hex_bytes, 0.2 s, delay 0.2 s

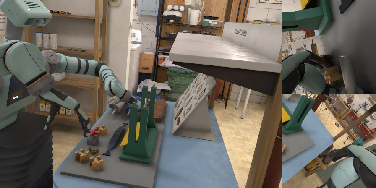R -165 290 561, 0 100 0, 100 0 1, 81, tips 13 -10 103, 18 89 104, 3 90 105. L 50 468 1155, 49 68 55, -75 0 66, 28, tips 13 -19 104, 18 -59 105, 4 -60 105. Base. Camera 504, 2 30 95, 100 -8 0

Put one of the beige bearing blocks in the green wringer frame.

80080080080080080000080080080080080080080080080078680578D800800800D5C800800800800800800800800800800800800
